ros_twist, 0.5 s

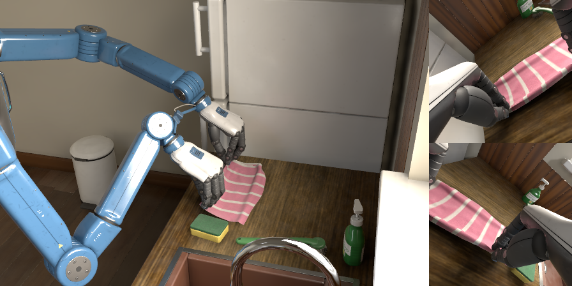R 650 -291 46, 3 -3 -100, 70 -71 4, 0, tips 22 57 178, 30 74 179, 6 71 178, -18 70 173, -39 73 156. L 803 -136 46, 3 -2 -100, -70 71 -3, 0, tips 20 -57 177, 30 -69 178, 6 -71 178, -18 -70 172, -39 -73 155. Camera 105 -1440 1001, 38 77 -52, 88 -47 -4

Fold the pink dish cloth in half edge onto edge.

right_twist: {linear: {x: -0.038, y: 0.041, z: -0.025}, angular: {x: 0.02, y: 0.03, z: 0.00}}
right_gripper: {position: 0.000}
right_thumb: {thumb_x: 0.000, thumb_y: 0.000, thumb_z: 0.000}
right_index: {index_x: 0.000, index_y: 0.000, index_z: 0.000}
right_middle: {middle_x: 0.000, middle_y: 0.000, middle_z: 0.000}
right_ring: {ring_x: 0.000, ring_y: 0.000, ring_z: 0.000}
right_little: {little_x: 0.000, little_y: 0.000, little_z: 0.000}
left_twist: {linear: {x: -0.039, y: 0.039, z: -0.027}, angular: {x: 0.02, y: 0.03, z: 0.01}}
left_gripper: {position: 0.000}
left_thumb: {thumb_x: 0.000, thumb_y: 0.000, thumb_z: 0.000}
left_index: {index_x: 0.000, index_y: 0.000, index_z: 0.000}
left_middle: {middle_x: 0.000, middle_y: 0.000, middle_z: 0.000}
left_ring: {ring_x: 0.000, ring_y: 0.000, ring_z: 0.000}
left_little: {little_x: 0.000, little_y: 0.000, little_z: 0.000}
